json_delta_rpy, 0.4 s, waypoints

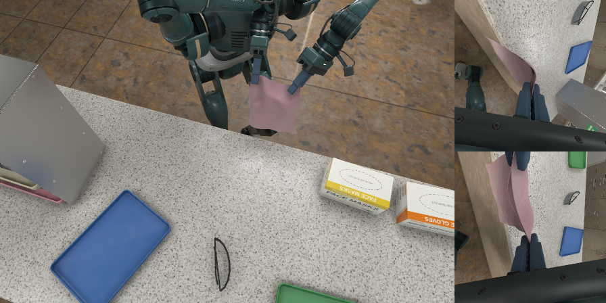R 324 -117 212, 53 -39 -75, 61 -44 66, 3. L 407 -35 208, 9 -65 -75, 10 -75 66, 2. Camera 806 -447 891, -40 19 -89, 46 89 -1

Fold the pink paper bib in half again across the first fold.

{"right": {"position": {"x": -0.1, "y": -1.6, "z": -45.6}, "grip": 0.05}, "left": {"position": {"x": 2.5, "y": -3.6, "z": -42.7}, "rotation": {"roll": 0.1, "pitch": 0.0, "yaw": 0.0}, "grip": 0.00}}
